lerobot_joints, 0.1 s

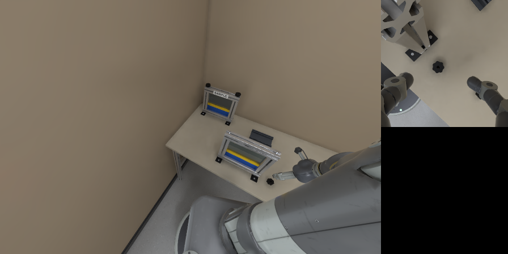R joints 57 3 3 137 20 38 -21, 349 -268 184, 32 3 -95, 39 -92 10, 86, tips 0 -62 176, 30 125 157, 0 47 178, -30 124 158. Torso joints 805. Base. Camera 16 171 821, 64 12 -76, 19 -98 0
{"j1.pos": 57.0, "j2.pos": 3.4, "j3.pos": 3.2, "j4.pos": 137.3, "j5.pos": 19.6, "j6.pos": 38.5, "j7.pos": -21.5, "grip.pos": 57, "thumb_x.pos": 0.0, "thumb_y.pos": -62.2, "thumb_z.pos": 176.2, "index_x.pos": 30.3, "index_y.pos": 124.9, "index_z.pos": 156.7, "middle_x.pos": 0.0, "middle_y.pos": 47.3, "middle_z.pos": 178.4, "ring_x.pos": -30.3, "ring_y.pos": 123.9, "ring_z.pos": 157.7, "t1.pos": 805.3, "forward.pos": 0.0, "left.pos": 0.0, "turn_left.pos": 0.0}

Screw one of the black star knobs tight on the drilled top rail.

{"j1.pos": 61.9, "j2.pos": 6.7, "j3.pos": 9.0, "j4.pos": 138.3, "j5.pos": 24.3, "j6.pos": 32.9, "j7.pos": -21.4, "grip.pos": 47, "thumb_x.pos": 0.0, "thumb_y.pos": -52.2, "thumb_z.pos": 176.2, "index_x.pos": 30.3, "index_y.pos": 124.8, "index_z.pos": 156.0, "middle_x.pos": 0.0, "middle_y.pos": 42.3, "middle_z.pos": 178.4, "ring_x.pos": -30.3, "ring_y.pos": 125.4, "ring_z.pos": 157.1, "t1.pos": 805.2, "forward.pos": -0.1, "left.pos": 0.0, "turn_left.pos": 0.0}
